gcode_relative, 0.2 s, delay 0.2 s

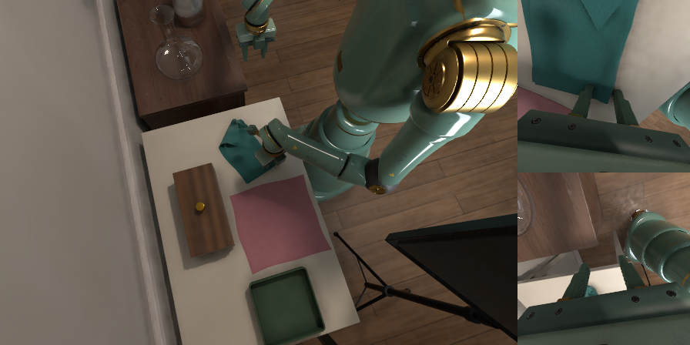R 387 -113 960, 6 2 -100, -95 -32 -6, 50. L 316 209 834, 1 0 -100, -76 -65 -1, 36. Base. Camera 351 517 1738, 1 -28 -96, -100 -4 0

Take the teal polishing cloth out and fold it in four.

T2 G91 G1 X0.0 Y0.0 Z0.0 A0.1 B-0.1 C0.0 S31.5
